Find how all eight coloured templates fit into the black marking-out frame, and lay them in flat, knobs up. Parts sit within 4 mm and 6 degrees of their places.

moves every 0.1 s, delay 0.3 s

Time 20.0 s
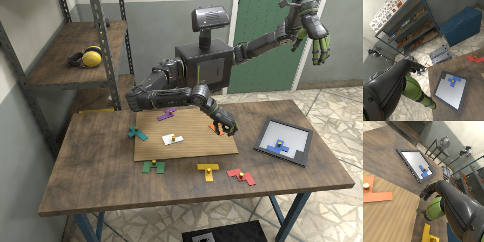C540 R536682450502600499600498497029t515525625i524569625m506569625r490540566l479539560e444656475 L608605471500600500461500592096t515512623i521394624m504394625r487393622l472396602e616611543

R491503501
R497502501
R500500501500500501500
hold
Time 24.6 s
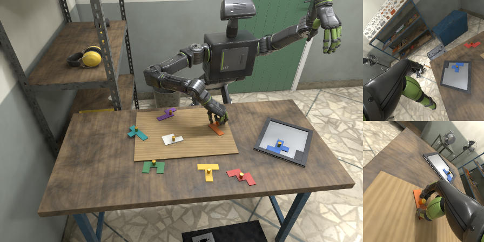C540 R537701490500600500599500488029t515525625i523569625m506569625r490540566l479539560e457665539 L630605495500600500478500598096t515512623i521394624m504394625r487393622l472396602e650611565

Rt501505499i500498499m500498499
Rt501511497i500495498m500495498r500500498l500500498
Rt500503500i500499500m500497500r500500501l501500500
Rt500506499i500495500m500495500r499500500l500500499
Rt501509497i499493499m499494498r500501498l500500498
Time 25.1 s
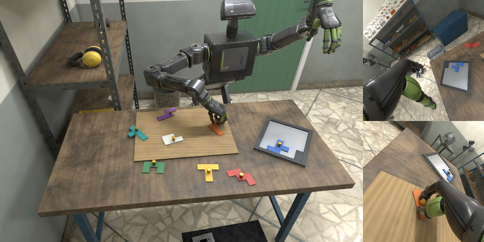C540 R537701490500600500599500488016t515532624i523563625m506563625r490540566l479539560e457665539 L630605495500600500478500598096t515512623i521394624m504394625r487393622l472396602e650611565

Rt500499500i501500500m499500500r500500501l500500501
Rt500504499i500498499m500498500r500500501l501500500
Rt501510497i499495498m500496499r500500498l500501498
Rt501514495i498493497m500494497l501500497
R500498501l501500497
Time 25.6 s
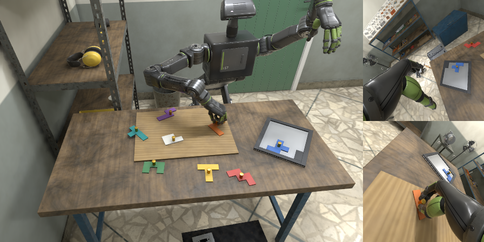C540 R537701490500600500599500488008t515537623i524560625m506558624r490541564l479539558e457665539 L630605495500600500478500598096t515512623i521394624m504394625r487393622l472396602e650611565

R500495501i499492498m500495498r500500497l501501498
R501487501t501507498i499495499m500497499l500500498
R501476501r500500497l500500498
R501470501r500501497l500500498
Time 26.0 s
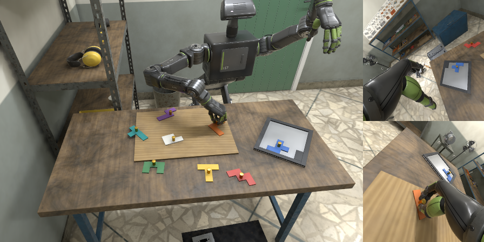C540 R537701490500600500599500488005t515538623i523560624m506557624r490540562l479539556e457665539 L630605495500600500478500598096t515512623i521394624m504394625r487393622l472396602e650611565

R501471502t501509497i499494498m500496498l500501498e505488497
R501478502t501511496i499493498m500495498r500501498l500501498e503490497
R500489501t502513495i499492497r499501498e502496498
Rl500501499e501499499
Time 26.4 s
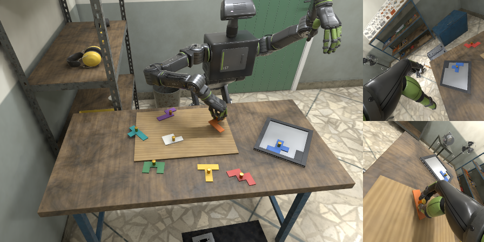C540 R537693489500600500599500488006t515538623i523560625m506557624r490541559l479540553e458662538 L630605495500600500478500598096t515512623i521394624m504394625r487393622l472396602e650611565

Rm500494497r500501499
Rr500501499
R505498501500501500500
R513498501499504501500
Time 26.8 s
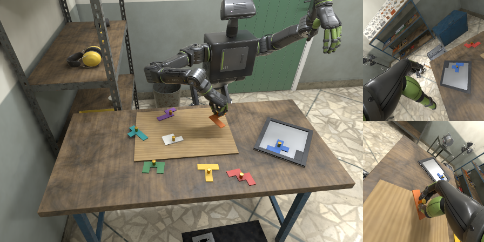C540 R537687490500600500599500488005t515539623i524560625m506557624r490542557l478541551e459660537 L630605495500600500478500598096t515512623i521394624m504394625r487393622l472396602e651611565

R527498501499510501500
R543498501499516501500
R555497500498521501500
R562497500498523501500e538484475
